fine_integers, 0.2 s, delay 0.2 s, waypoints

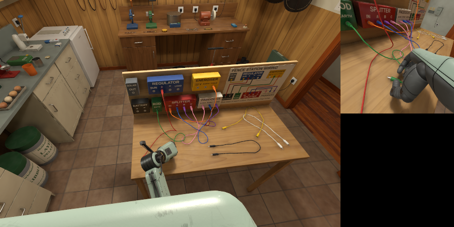R 56 520 25, -16 38 -91, 90 43 1, 12, tips 22 34 129, 23 78 131, 8 53 89, -14 49 79. Base. Head 83 48. Camera 39 78 847, 8 66 -74, 99 -12 0
5637,52034,2534,-14828,-23423,-3322,1184,2176,3435,12919,2319,7790,13094,812,5267,8925,-1358,4858,7941,0,0,0,14516,8385

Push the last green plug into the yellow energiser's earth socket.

5758,52023,1849,-14805,-23459,-3302,1160,2184,3441,12919,2310,7780,13084,811,5273,8865,-1359,4857,7863,-32,1,6,14513,8385
